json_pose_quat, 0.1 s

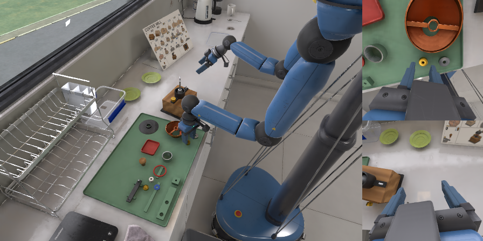R 621 -206 1002, 61 24 -75, 36 -93 0, 94. L 429 238 903, 0 0 -100, -26 -97 0, 38. Base. Camera 91 845 1737, 37 -59 -71, -84 -54 1
{"right": {"position": [0.621, -0.206, 1.002], "rotation": [0.064, -0.921, -0.170, -0.346], "gripper": 0.094}, "left": {"position": [0.429, 0.238, 0.903], "rotation": [0.002, 0.991, -0.132, 0.001], "gripper": 0.038}, "base": [0.000, 0.000, 0.000]}

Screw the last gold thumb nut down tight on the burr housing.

{"left": {"position": [0.430, 0.237, 0.900], "rotation": [0.001, 0.991, -0.134, 0.002]}}
